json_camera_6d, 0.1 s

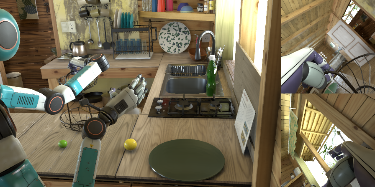R -49 -33 1053, 7 -51 86, 87 -40 -31, 93, tips 15 -10 122, 21 103 119, 4 105 123, -13 105 119, -28 101 98. L -352 -112 1577, -53 61 59, 63 75 -20, 0, tips 16 -45 121, 23 -55 121, 6 -51 123, -8 -30 75, -17 -31 67. Camera 757, -6 -93 -35
{"right": {"position": [-0.049, -0.033, 1.053], "rotation": [-0.496, -0.764, -0.413, 0.866, -0.397, -0.306], "gripper": 0.093, "thumb": [0.015, -0.010, 0.122], "index": [0.021, 0.103, 0.119], "middle": [0.004, 0.105, 0.123], "ring": [-0.013, 0.105, 0.119], "little": [-0.028, 0.101, 0.098]}, "left": {"position": [-0.352, -0.112, 1.577], "rotation": [0.563, -0.262, 0.783, 0.632, 0.748, -0.204], "gripper": 0.000, "thumb": [0.016, -0.045, 0.121], "index": [0.023, -0.055, 0.121], "middle": [0.006, -0.051, 0.123], "ring": [-0.008, -0.030, 0.075], "little": [-0.017, -0.031, 0.067]}}

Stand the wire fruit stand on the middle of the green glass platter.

{"right": {"position": [-0.048, -0.033, 1.053], "rotation": [-0.496, -0.764, -0.413, 0.865, -0.397, -0.306], "gripper": 0.093, "thumb": [0.015, -0.010, 0.122], "index": [0.021, 0.103, 0.119], "middle": [0.004, 0.105, 0.123], "ring": [-0.013, 0.105, 0.119], "little": [-0.028, 0.101, 0.098]}, "left": {"position": [-0.344, -0.132, 1.586], "rotation": [0.565, -0.263, 0.782, 0.631, 0.748, -0.204], "gripper": 0.000, "thumb": [0.017, -0.059, 0.115], "index": [0.022, -0.049, 0.119], "middle": [0.005, -0.042, 0.119], "ring": [-0.008, -0.029, 0.071], "little": [-0.016, -0.030, 0.062]}}
